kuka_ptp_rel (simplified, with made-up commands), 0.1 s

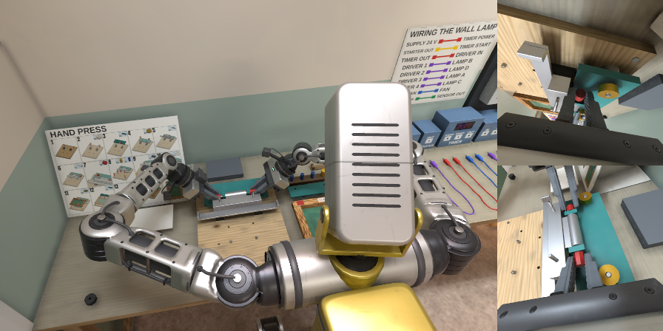R joints 88 19 -97 89 -69 39 -30, 451 116 62, 0 73 -68, 100 -1 -1, 17. L joints 107 65 -118 93 136 -65 -78, 451 251 68, -1 -63 -78, 100 -1 0, 17. Torso joints 322. Base. Camera -216 229 814, 72 -10 -68, -17 -99 -3

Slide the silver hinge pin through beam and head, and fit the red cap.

R: PTP_REL {A1 -0.02, A2 -0.19, A3 0.00, A4 -0.17, A5 -0.01, A6 0.00, A7 0.03}
R: GRIP(8.1)
L: PTP_REL {A1 -0.09, A2 -0.15, A3 0.07, A4 0.20, A5 -0.06, A6 0.26, A7 0.26}
L: GRIP(8.6)
